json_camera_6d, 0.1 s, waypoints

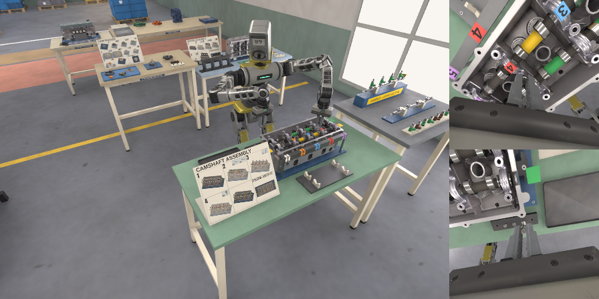R 215 -149 1469, 2 78 63, -87 33 -37, 9. L 576 -155 1537, 3 78 62, -84 -32 44, 9. Base. Camera 1042, -3 -78 -62
{"right": {"position": [0.215, -0.149, 1.469], "rotation": [0.494, 0.540, -0.682, -0.869, 0.326, -0.371], "gripper": 0.009}, "left": {"position": [0.576, -0.155, 1.537], "rotation": [-0.540, 0.534, -0.651, -0.841, -0.315, 0.439], "gripper": 0.009}, "base": [0.000, 0.000, 0.000]}

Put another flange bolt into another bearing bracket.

{"right": {"position": [0.265, -0.108, 1.417], "rotation": [0.474, 0.537, -0.698, -0.880, 0.313, -0.357], "gripper": 0.000}, "left": {"position": [0.575, -0.154, 1.539], "rotation": [-0.553, 0.531, -0.642, -0.833, -0.326, 0.447], "gripper": 0.000}, "base": [0.000, 0.000, 0.000]}
